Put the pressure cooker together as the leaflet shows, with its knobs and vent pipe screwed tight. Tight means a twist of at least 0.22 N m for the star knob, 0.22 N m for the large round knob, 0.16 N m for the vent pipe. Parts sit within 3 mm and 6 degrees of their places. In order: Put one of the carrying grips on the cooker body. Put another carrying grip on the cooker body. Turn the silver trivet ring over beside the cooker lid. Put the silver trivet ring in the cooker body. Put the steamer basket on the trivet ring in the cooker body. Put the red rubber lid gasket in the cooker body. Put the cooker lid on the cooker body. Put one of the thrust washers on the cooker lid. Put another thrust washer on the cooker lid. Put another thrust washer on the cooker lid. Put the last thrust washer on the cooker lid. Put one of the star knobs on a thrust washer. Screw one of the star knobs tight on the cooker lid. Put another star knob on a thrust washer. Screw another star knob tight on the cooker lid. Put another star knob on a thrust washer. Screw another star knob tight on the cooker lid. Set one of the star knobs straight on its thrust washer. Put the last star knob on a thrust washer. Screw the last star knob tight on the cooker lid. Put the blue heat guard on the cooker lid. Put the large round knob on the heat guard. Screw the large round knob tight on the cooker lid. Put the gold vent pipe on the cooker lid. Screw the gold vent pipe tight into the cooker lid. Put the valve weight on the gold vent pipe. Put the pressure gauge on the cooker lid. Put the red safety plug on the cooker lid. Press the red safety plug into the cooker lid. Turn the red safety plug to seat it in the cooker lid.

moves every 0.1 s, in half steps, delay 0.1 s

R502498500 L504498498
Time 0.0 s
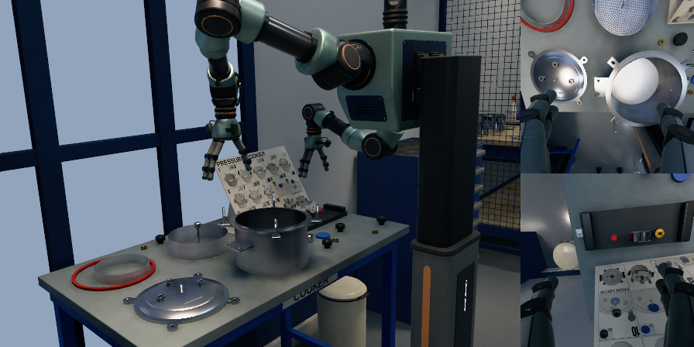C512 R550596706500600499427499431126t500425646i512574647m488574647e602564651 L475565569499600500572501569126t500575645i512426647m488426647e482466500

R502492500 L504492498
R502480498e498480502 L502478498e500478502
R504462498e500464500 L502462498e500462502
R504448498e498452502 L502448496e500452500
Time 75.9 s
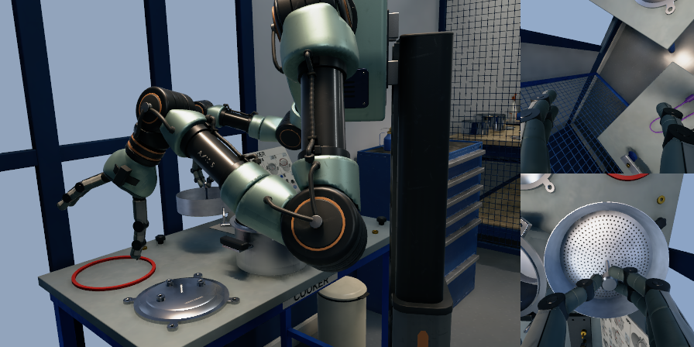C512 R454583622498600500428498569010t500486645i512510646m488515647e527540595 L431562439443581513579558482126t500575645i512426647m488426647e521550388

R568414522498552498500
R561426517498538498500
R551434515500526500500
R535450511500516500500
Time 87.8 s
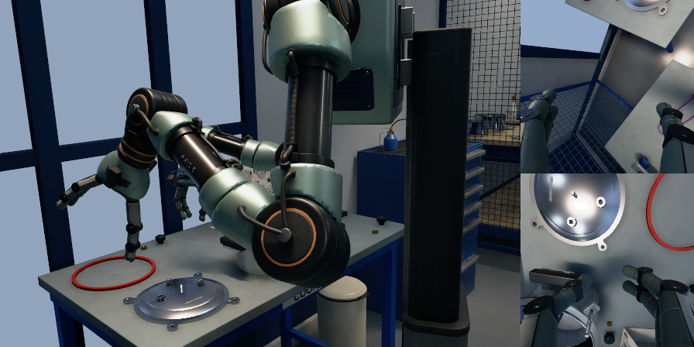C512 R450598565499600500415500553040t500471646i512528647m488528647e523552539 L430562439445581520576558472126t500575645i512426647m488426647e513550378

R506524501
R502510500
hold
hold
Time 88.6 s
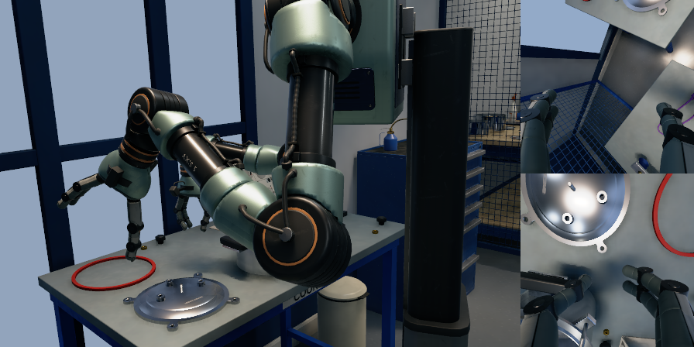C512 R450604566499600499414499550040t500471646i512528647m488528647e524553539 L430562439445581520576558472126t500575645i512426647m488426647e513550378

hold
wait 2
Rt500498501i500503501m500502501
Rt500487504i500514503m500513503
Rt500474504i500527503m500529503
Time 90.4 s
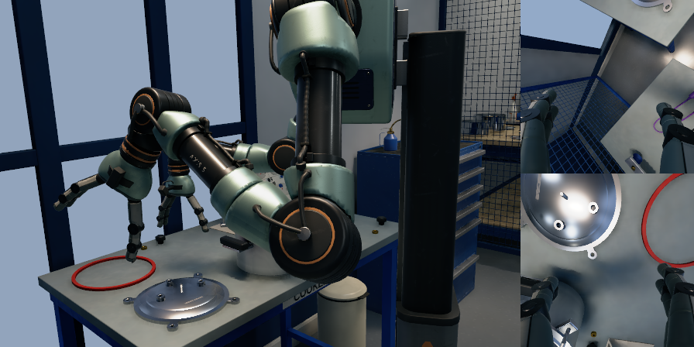C512 R439603565498600500410498543126t500425645i512573647m488573647e514553547 L430562437443581516578559479126t500575645i512426647m488426647e517551386

B533463552
B526471542
B515484525
hold
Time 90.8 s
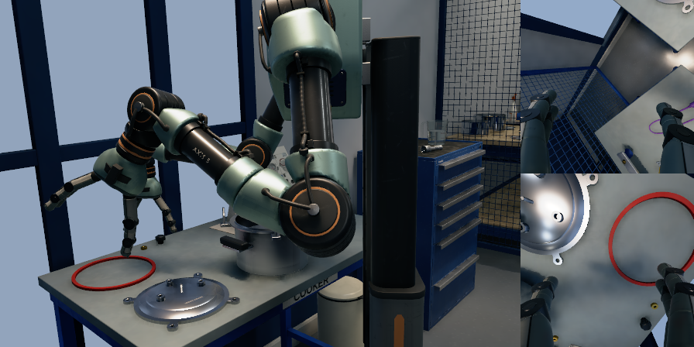C512 R415605568499600499404500529126t500425645i512573647m488573647e494553559 L426562441442581506581558491126t500575645i512426647m488426647e522550399

hold
hold
hold
hold
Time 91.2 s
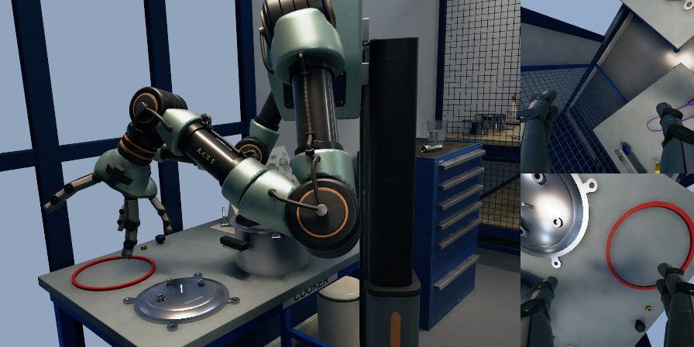C512 R415603565499600499404499527126t500425645i512573647m488573647e493553559 L427562437442581506581559492126t500575645i512426647m488426647e522550400

hold
hold
hold
hold
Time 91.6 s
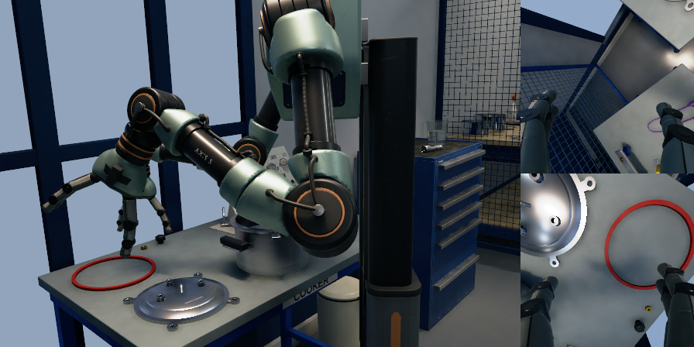C512 R414604567499600499404499527126t500425645i512573647m488573647e492553559 L426562439442581506581558492126t500575645i512426647m488426647e522551401

hold
R504516500t500504500i500496500m500497500
R502538500t500513500i500488500m500488500
R504564498i500488500
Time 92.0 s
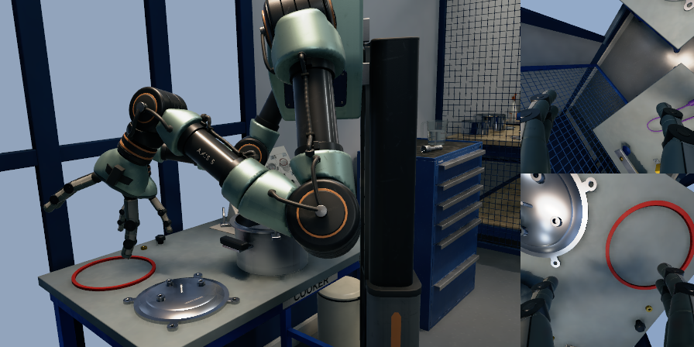C512 R414605566499600499404499527126t500426645i512572647m488573647e493553559 L427562438442581506581559492126t500575645i512426647m488426647e522550400

R505578494t500510500i500489500m500489500
R507578495500498500500t500507500i500489500m500489500
R504566496t500506500i500489500m500489500
R502546498t500505500i500489500m500489500
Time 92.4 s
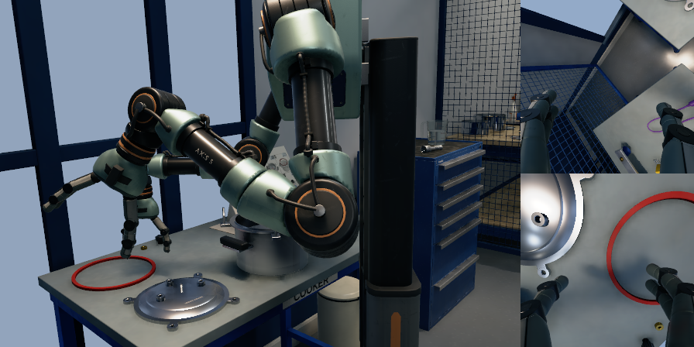C512 R415620565500600499404500527100t500440646i512557647m488558647e493553559 L426562438442581506581558492126t500575645i512426647m488426647e522550400

R504532498t500506500i500489497m500489498
R502514500t500507500i500488493m500489494
Rt500508500i500487487m500488488
Rt500509498i500488487m500488486
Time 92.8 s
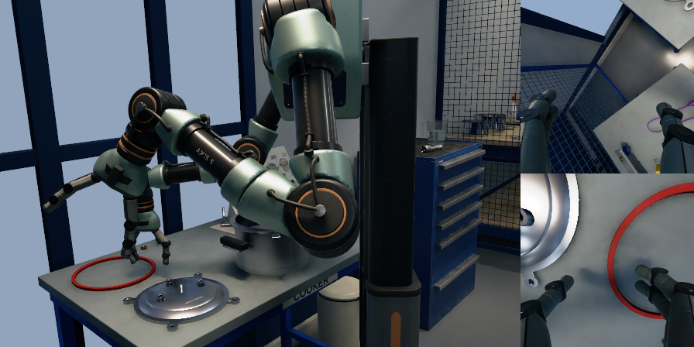C512 R415628565499600499404500526077t500448646i512542644m488543645e492552559 L427562438442581506581558492126t500575645i512426647m488426647e522550400

Rt500509494i500490491m500489490
Rt500509491i500490496m500490495
Rt500510488i500494499m500491499
Rt500511489i500495499m500494499
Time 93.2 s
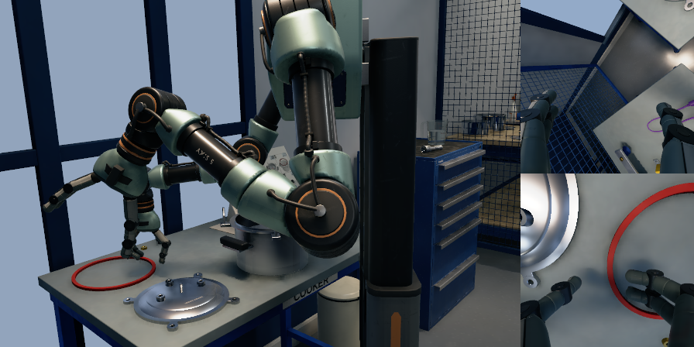C512 R415628565499600499404499526051t500459640i512527631m488528631e492552559 L427562438442581506581558492126t500575645i512426647m488426647e522550400

R500498502t500509493i500495500m500495500
Rt500507497i500496500
Rt500506499
Rt500505500
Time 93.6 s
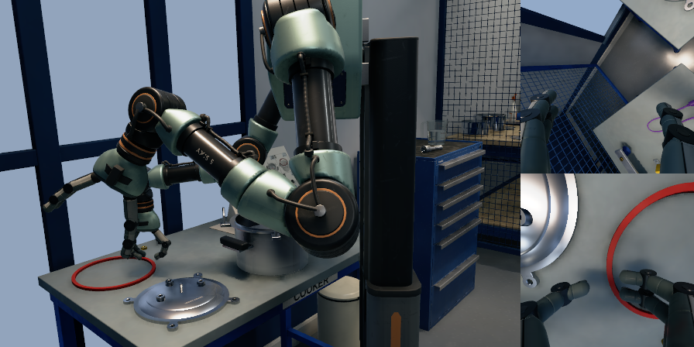C512 R415628565499600499404499526032t500472629i512521631m488521631e491552559 L427562438442581506581558492126t500575645i512426647m488426647e522550400

Rt500504500
R502508502t500503500
R500526504t500501499i500498499m500498499
R500542504t500504498i500496498m500496498
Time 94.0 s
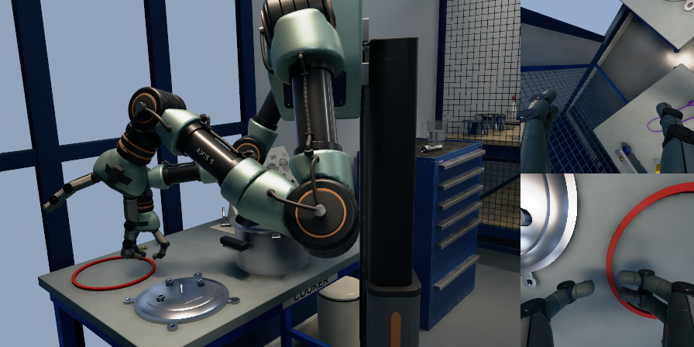C512 R415628565499600499404499526026t500477629i512520631m488520631e491552559 L427562438442581506581558492126t500575645i512426647m488426647e522550400

R500552504t500501500i500499500m500499500
R500550504498500502500t500501501i500501501m500501501
R500536502i500502501m500502501
R502520500
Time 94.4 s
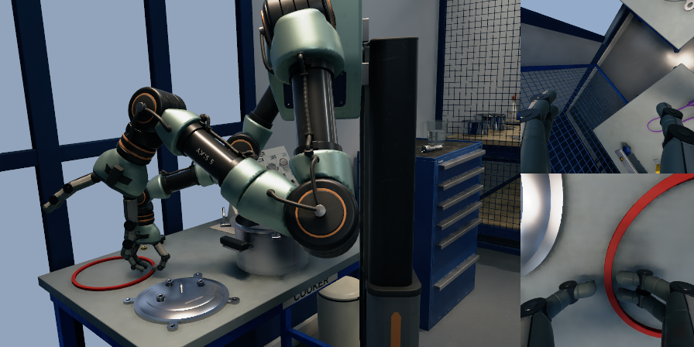C512 R414639566499600499404500526022t500479629i512518630m488519630e487549561 L426562438442581506581558492126t500575645i512426647m488426647e522550400

R504508498
hold
hold
hold
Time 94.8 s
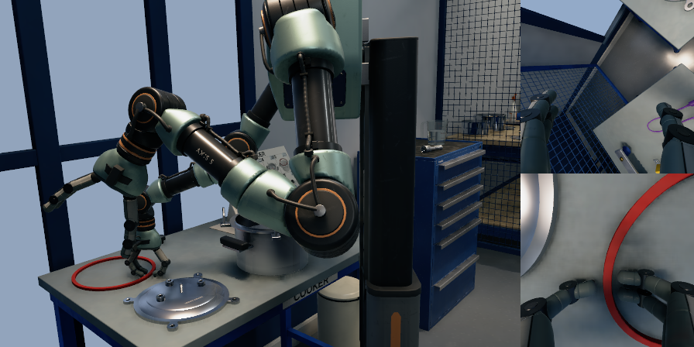C512 R414642565499600498404499526024t500479629i512520631m488520631e485548561 L427562438442581506581558492126t500575645i512426647m488426647e522550400

Rt500506500i500495500m500495500
hold
Ri500495500m500495500
Rt500503500i500495500m500495500
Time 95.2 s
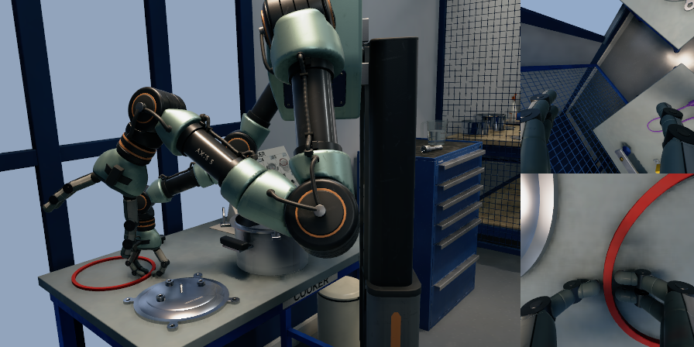C512 R414642565499600498404499526015t500484629i512516631m488516631e485548561 L426562438442581506581558492126t500575645i512426647m488426647e522550400

Rt500502500i500495500m500495500
Rt500503500i500495500m500495500
Rt500503500i500495500m500495500
Rt500501499i500498499m500498499
Rt500506495i500495496m500495496
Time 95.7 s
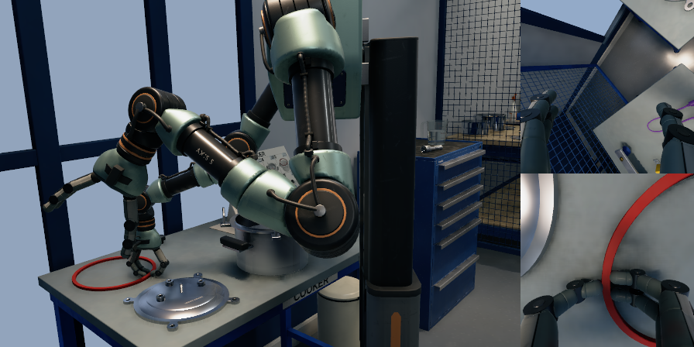C512 R414642565499600498404499526007t500486630i512511631m488511631e485548561 L427562438442581506581558492126t500575645i512426647m488426647e522550400

Rt500511492i500491494m500491494
Rt500512492i500490494m500490494
R500498500t500513492i500489494m500489494
hold
hold
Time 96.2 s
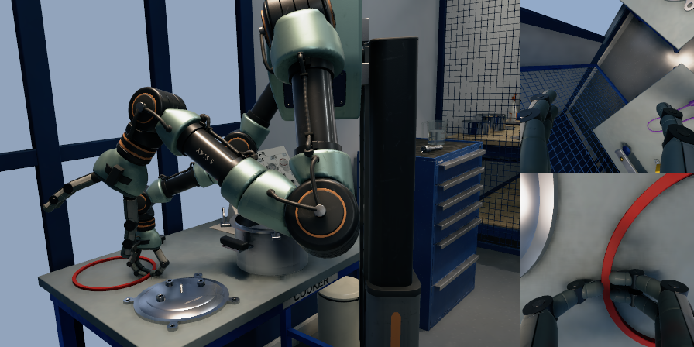C512 R414642565499600498404499526005t500487629i512510630m488510630e485548561 L427562438442581506581558492126t500575645i512426647m488426647e522550400

hold
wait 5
R502488502
R500474502
R506460503
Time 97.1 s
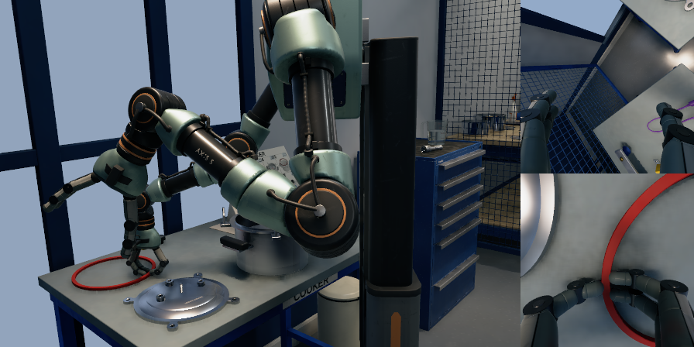C512 R414640565499600498404499526005t500487629i512510630m488510631e485548561 L426562438442581506581558492126t500575645i512426647m488426647e522550400

R514452503500498500500
R525440508500490500500
R537432513500478500500
R549432518500462500500
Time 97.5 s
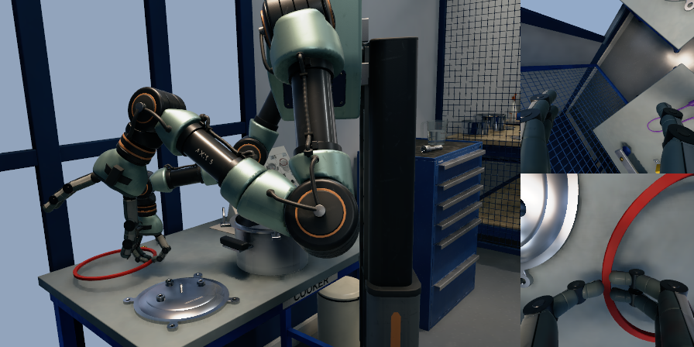C512 R417629567499600498402499522005t500488629i512510631m488510631e492553560 L426562438442581506581558492126t500575645i512426647m488426647e522550400

R555438519500450500500
R552444521500442500500
R547450518500440500500
R541456518502440498500
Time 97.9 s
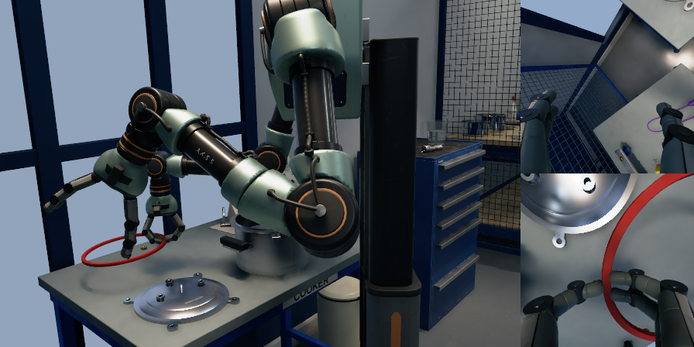C512 R427617571499600498401498485005t500488629i512510631m488510631e505558562 L427562438442581506581558492126t500575645i512426647m488426647e522550400

R539458518500442498500
R537460517500440500500
R537462517500440500500t500512493i500488493m500488492
R537464515500440500500
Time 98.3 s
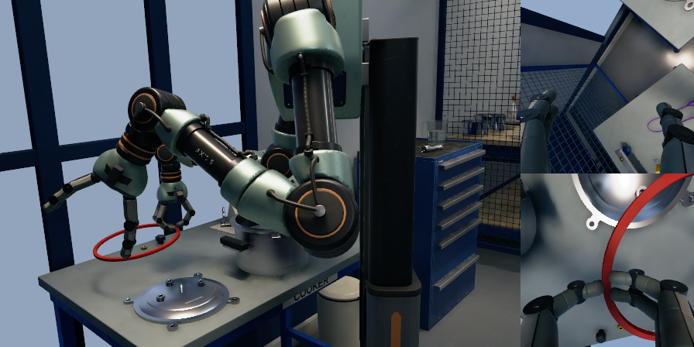C512 R434608574500600498417499444005t500488629i512510631m488510631e512559566 L426562438442581506581558492126t500575645i512426647m488426647e522551401

R535464513500442500500
R535464511500442500500
R535464511500440500500
R535468513498440498500
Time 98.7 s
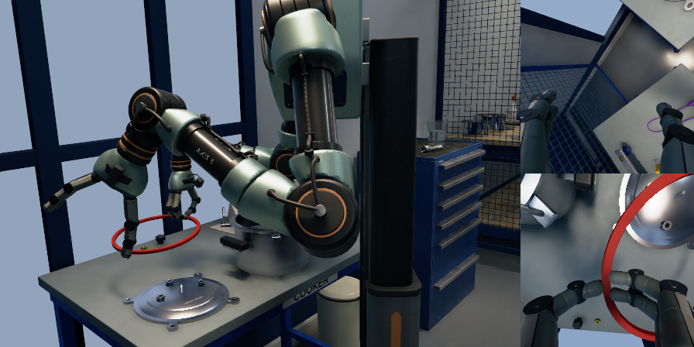C512 R441601577500600499448499415005t500487629i512510631m488510631e518560570 L427562438442581506581558492126t500575645i512426647m488426647e522550401

R533468515500440498500
R533468513500442500500
R533466511498442500500
R535466513496442504500
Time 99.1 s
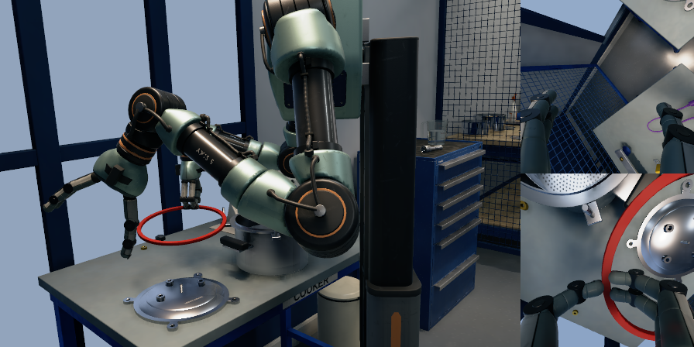C512 R447594580501600499489499401005t500487629i512510631m488510631e523559576 L427562438442581506581558492126t500575645i512426647m488426647e522551401

R535464515495442506500
R537464515495440506500
R535466513498442502500
R535464511500442502500
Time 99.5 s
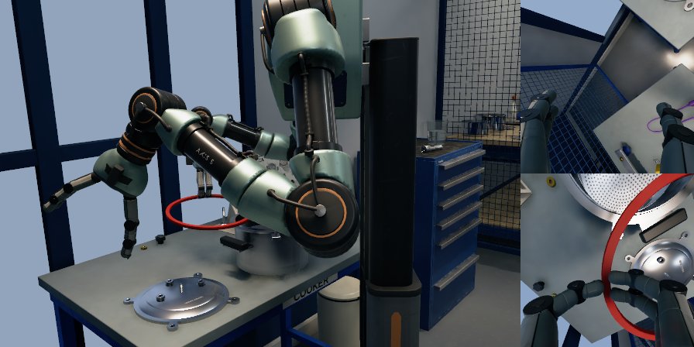C512 R454587582499600497532498405005t500487629i512510631m488510631e530556589 L427562439442581506581559492126t500575645i512426647m488426647e522551401

R537462511502442500500
R539460514504440496500
R541462516505442494500
R541464516504448496500
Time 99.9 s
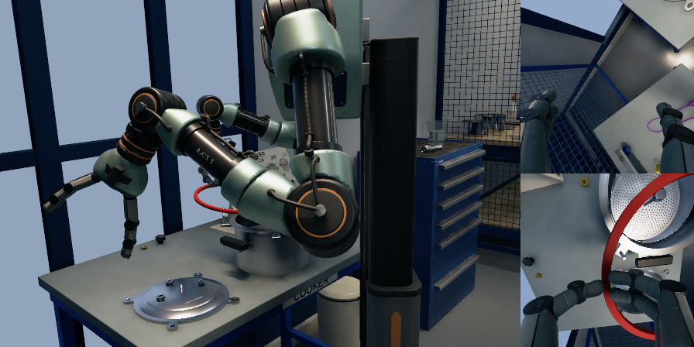C512 R462579585500600500569499428005t500487629i512509631m488510631e535549602 L427562438442581506581558492126t500575645i512426647m488426647e522551401

R541470518502456498500
R541480518500458498500
R543502518498460500500
R539520514498462500500
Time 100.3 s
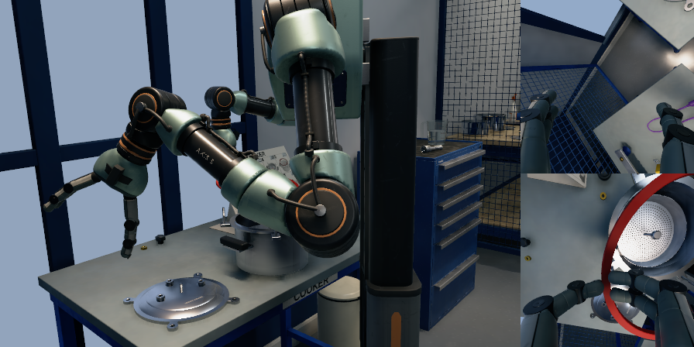C512 R470574588501600502589500455005t500487629i512509631m488510631e540532620 L427562439442581506581559492126t500575645i512426647m488426647e522551401

R524534506498470500500
R508536499498480500500
R502532498
R504520500500496498500
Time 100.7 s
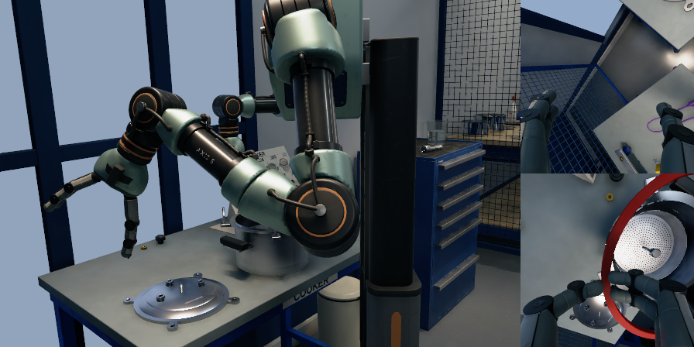C512 R474582589501600501596499473005t500487629i512509631m488510631e545521627 L427562439442581506581558492126t500575645i512426647m488426647e522551401

R504508500
hold
hold
hold
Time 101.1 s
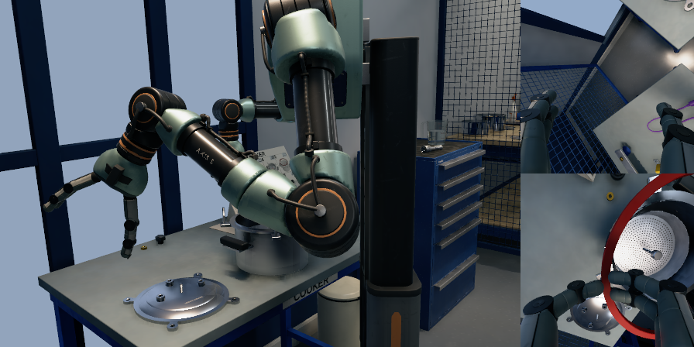C512 R474584589502600501597499474005t500487629i512509631m488510631e546525624 L427562439442581506581558492126t500575645i512426647m488426647e522551401

R504512496
R508528497
R510542497
R510546497502500502500
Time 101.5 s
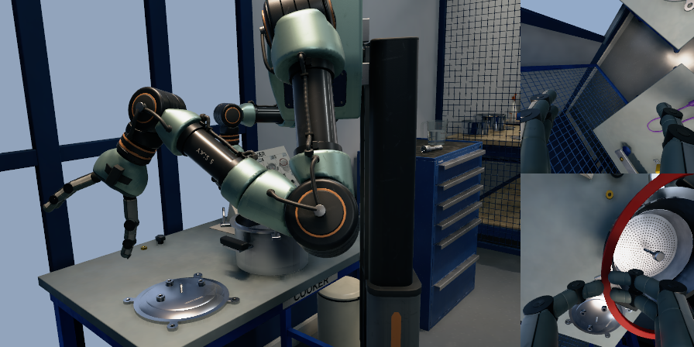C512 R475588589502600501596499474005t500487629i512509631m488510631e548529621 L426562439442581506581558492126t500575645i512426647m488426647e522551401

R508544497
R506536499500500500500
R502528498
R502522500
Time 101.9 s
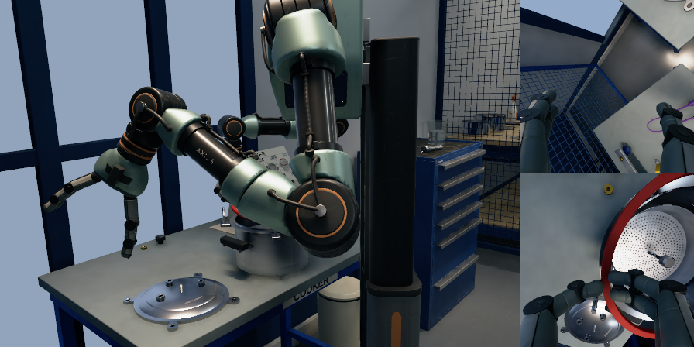C512 R476597589501600501596499474005t500487629i512509631m488510631e553537612 L427562438442581506581558492126t500575645i512426647m488426647e522551401

R500520500
R500520500
R500520498
R500520498
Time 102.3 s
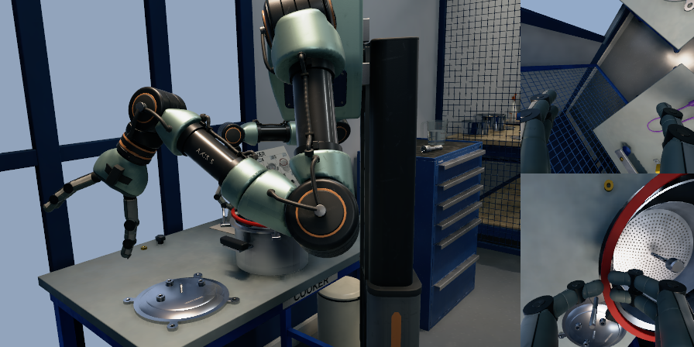C512 R476602589501600501596499474005t500487630i512509631m488510631e554541607 L427562439442581506581558492126t500575645i512426647m488426647e522551401

R500520500
R500516502
R500510502
hold
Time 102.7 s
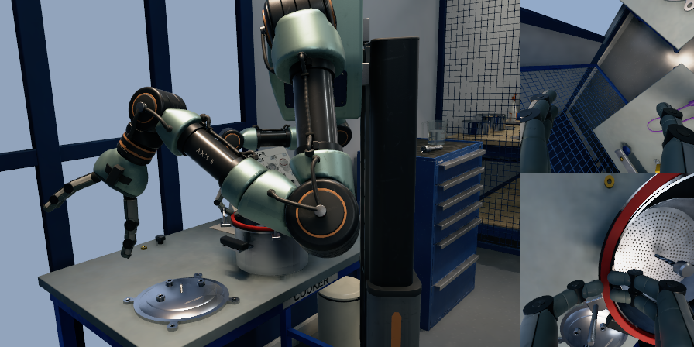C512 R475606589501600501596499474005t500487630i512509630m488510630e554544603 L427562438442581506581558492126t500575645i512426647m488426647e522551401

hold
hold
R504492498
R504488496
R502496498
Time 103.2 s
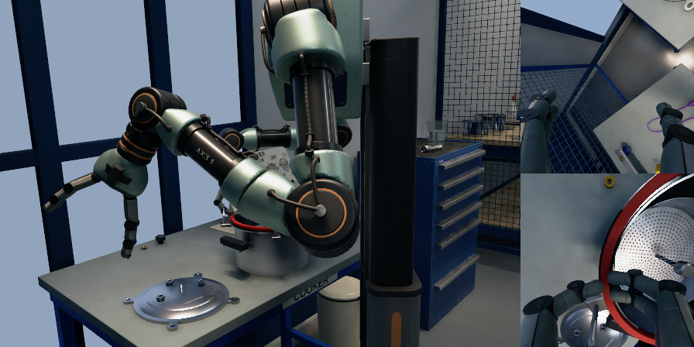C512 R475605589501600501596499474005t500487630i512509630m488510630e554544603 L427562438442581506581558492126t500575645i512426647m488426647e522551401

R500506498
hold
Ri500490494m500488492
hold
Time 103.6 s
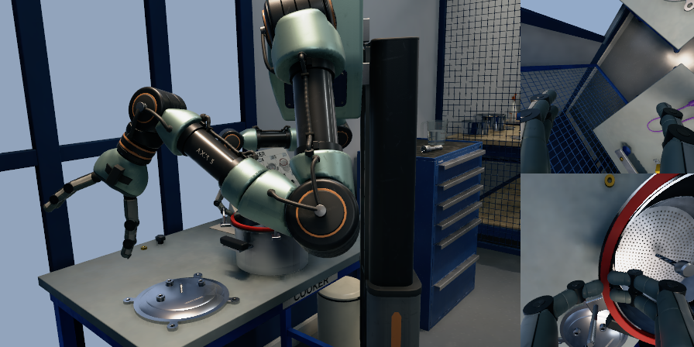C512 R475606588501600501596499474005t500487630i512509630m488510630e554544602 L427562438442581506581558492126t500575645i512426647m488426647e522551401

hold
R504492498
R504488498
R502496498
R502508500
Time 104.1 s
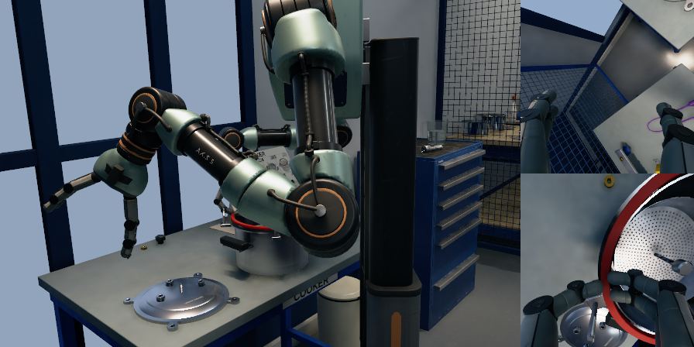C512 R476604588501600501596499474005t500487630i512509630m488510630e554544603 L427562439442581506581558492126t500575645i512426647m488426647e522551401

R500508500
hold
hold
hold
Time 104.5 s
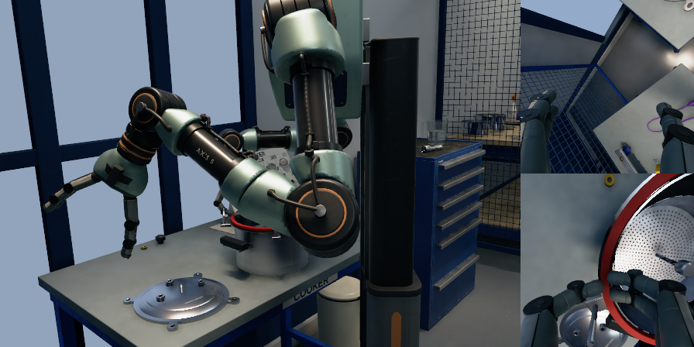C512 R475606588501600501596499474005t500487630i512509630m488510630e554545602 L427562438442581506581558492126t500575645i512426647m488426647e522551401

R504492498
R504488498
R502496500
R500506500
hold
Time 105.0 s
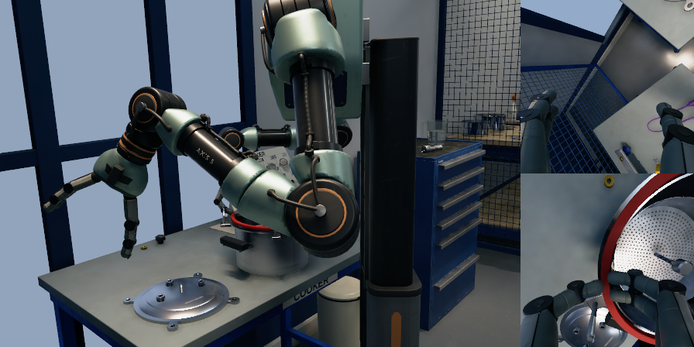C512 R476605588501600501596499474005t500487630i512509630m488510630e554544602 L427562439442581506581558492126t500575645i512426647m488426647e522551401

hold
hold
R502500500t500507496i500495498m500494497 L495512510500500498500
R502498500t500500501i500499500m500499500 L488528519501500494500
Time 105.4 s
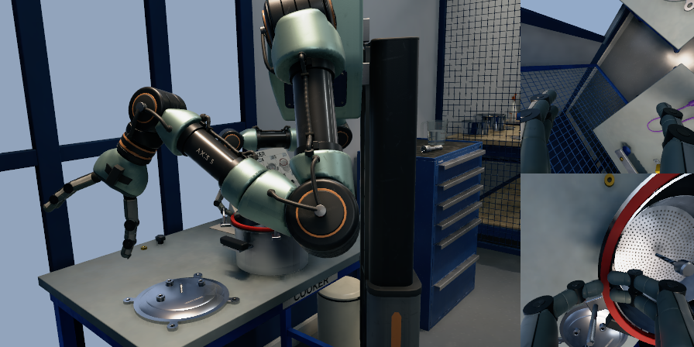C512 R475606588501600501596499474005t500487630i512509630m488510630e554545602 L427562438442581506581558492126t500575645i512426647m488426647e522551401

R502488500t500498500i500502500m500502500 L479548534503498486500
R502472500t500497500i500503500m500503500 L474564546504498480500
R498456498t500495499i500506500m500506500 L469572555504498472500
R489444493500504500500t500495499i500508500m500507500 L467574557505500466500
